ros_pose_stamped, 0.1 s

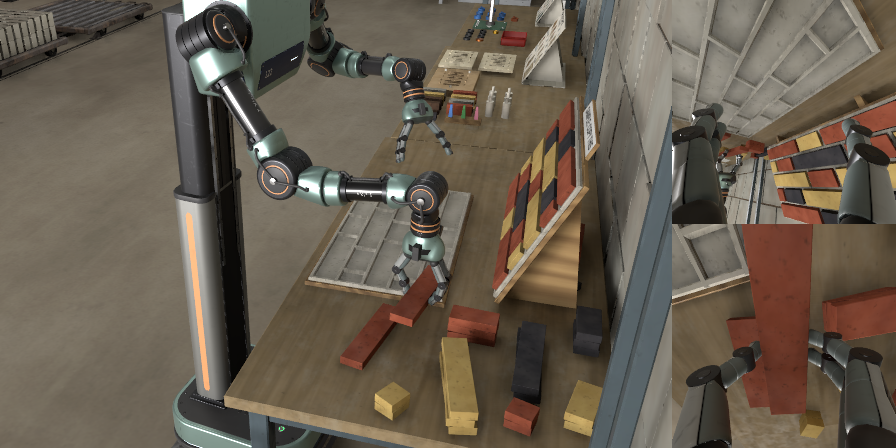R 573 -267 949, 0 0 -100, 100 -10 0, 44, tips 0 -30 145, 12 31 146, -12 31 146. L 422 270 1033, 35 -40 -85, 74 67 0, 126, tips 0 75 145, 12 -74 147, -12 -74 147. Base. Camera 879 -1488 1791, -33 81 -48, 92 38 0
right_pose: {position: {x: 0.5735, y: -0.2665, z: 0.9486}, orientation: {x: 0.741, y: 0.671, z: 0.001, w: 0.001}}
right_gripper: {position: 0.0438}
right_thumb: {thumb_x: 0.0000, thumb_y: -0.0302, thumb_z: 0.1452}
right_index: {index_x: 0.0115, index_y: 0.0307, index_z: 0.1464}
right_middle: {middle_x: -0.0115, middle_y: 0.0308, middle_z: 0.1464}
left_pose: {position: {x: 0.4221, y: 0.2705, z: 1.0331}, orientation: {x: 0.390, y: 0.878, z: -0.113, w: 0.252}}
left_gripper: {position: 0.1261}
left_thumb: {thumb_x: 0.0000, thumb_y: 0.0751, thumb_z: 0.1454}
left_index: {index_x: 0.0115, index_y: -0.0741, index_z: 0.1465}
left_middle: {middle_x: -0.0115, middle_y: -0.0741, middle_z: 0.1465}
base: {forward: 0.0000, left: 0.0000, turn_left: 0.000}

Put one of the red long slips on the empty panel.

right_pose: {position: {x: 0.5737, y: -0.2676, z: 0.9491}, orientation: {x: 0.740, y: 0.672, z: 0.002, w: 0.001}}
right_gripper: {position: 0.0291}
right_thumb: {thumb_x: 0.0000, thumb_y: -0.0051, thumb_z: 0.1371}
right_index: {index_x: 0.0115, index_y: 0.0098, index_z: 0.1405}
right_middle: {middle_x: -0.0115, middle_y: 0.0108, middle_z: 0.1413}
left_pose: {position: {x: 0.4224, y: 0.2694, z: 1.0332}, orientation: {x: 0.390, y: 0.878, z: -0.113, w: 0.252}}
base: {forward: -0.0023, left: 0.0035, turn_left: 0.011}
